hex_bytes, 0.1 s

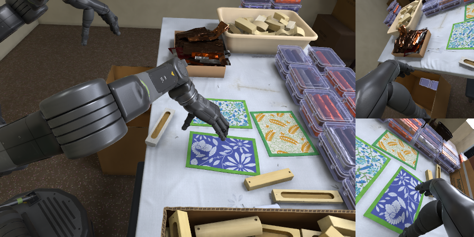R 101 534 527, 0 100 1, 99 0 -13, 96, tips 15 -12 123, 21 106 124, 4 106 125, -13 107 122, -28 104 102. L -227 344 736, 0 100 0, -71 0 -71, 96, tips 15 12 123, 21 -106 124, 4 -106 125, -13 -107 122, -28 -104 102. Camera 636, 3 68 73, 100 -4 0

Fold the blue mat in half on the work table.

8008008008008008000008008008008008008008008008008008008008008008008028047FE800800800000800800800800800800800800800800800800800800800
